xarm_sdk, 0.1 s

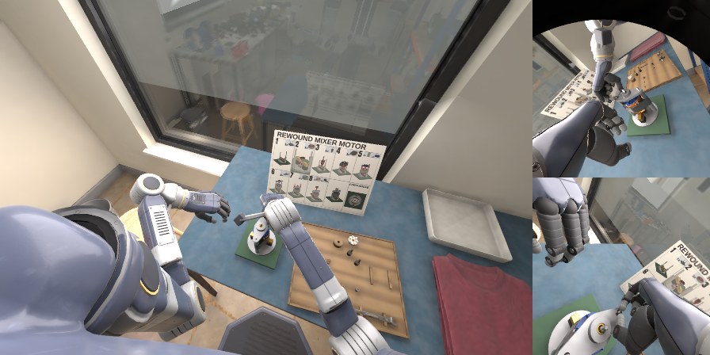R 428 141 134, 1 1 -100, 87 50 1, 0, tips 17 36 107, 19 56 108, 7 45 63, -11 43 56, -22 42 51. L 350 286 154, 10 -18 -98, -46 87 -21, 19, tips 15 -30 125, 21 -64 125, 4 -65 126, -12 -65 122, -28 -67 109. Base. Camera 104 27 764, 60 22 -77, 34 -94 0
right.set_servo_cartesian([427.5, 141.2, 134.0, 179.4, 0.0, 119.8])
right.set_gripper_position(0)
right.move_thumb(16.7, 35.9, 106.7)
right.move_index(19.1, 56.3, 108.5)
right.move_middle(6.8, 44.7, 62.7)
right.move_ring(-10.7, 43.1, 55.7)
right.move_little(-21.8, 41.6, 51.1)
left.set_servo_cartesian([349.6, 286.0, 154.2, -168.1, 0.3, -152.1])
left.set_gripper_position(171)
left.move_thumb(15.0, -29.9, 124.6)
left.move_index(21.0, -64.0, 125.3)
left.move_middle(4.1, -64.5, 125.5)
left.move_ring(-12.4, -65.2, 121.7)
left.move_little(-27.6, -67.4, 109.5)
base.move(0.0, 0.0, 0.0)

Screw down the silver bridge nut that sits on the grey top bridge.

right.set_servo_cartesian([427.5, 141.7, 134.4, 179.4, 0.0, 119.5])
right.move_thumb(21.9, 53.0, 95.7)
right.move_index(21.5, 41.0, 98.8)
right.move_middle(6.7, 44.7, 62.7)
right.move_ring(-10.8, 43.2, 55.4)
right.move_little(-21.6, 41.6, 51.2)
left.set_servo_cartesian([349.7, 286.3, 154.0, -168.2, 0.3, -152.1])
left.move_thumb(15.1, -29.5, 124.7)
left.move_index(21.0, -64.1, 125.3)
left.move_middle(4.1, -64.4, 126.1)
left.move_ring(-12.5, -65.7, 121.7)
left.move_little(-27.5, -67.3, 109.4)
base.move(0.2, 0.0, 0.0)
